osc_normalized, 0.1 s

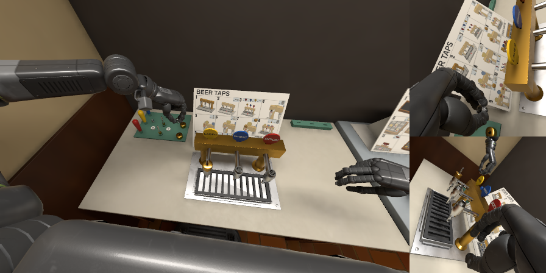R 251 -386 222, 14 38 -91, 31 86 40, 26, tips 15 26 124, 24 67 126, 7 68 126, -10 40 66, -21 39 60. L 421 154 257, 1 0 -100, -61 79 -1, 7, tips 16 -35 124, 24 -56 126, 6 -59 126, -10 -41 61, -22 -40 55. Base. Head 7 52. Camera 75 8 625, 60 7 -80, 12 -99 0

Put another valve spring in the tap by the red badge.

[0.000, 0.000, 0.000, 0.000, 0.000, 0.000, 0.45, 0.000, 0.000, 0.000, 0.000, 0.000, 0.000, 0.000, 0.000, 0.000, 0.000, 0.000, 0.000, 0.000, 0.000, 0.000, 0.000, 0.000, 0.000, 0.000, 0.000, 0.000, 1.00, 0.000, 0.000, 0.000, 0.000, 0.000, 0.000, 0.000, 0.000, 0.000, 0.000, 0.000, 0.000, 0.000, 0.000, 0.000, 0.000, 0.000, 0.000, 0.000, 0.000]
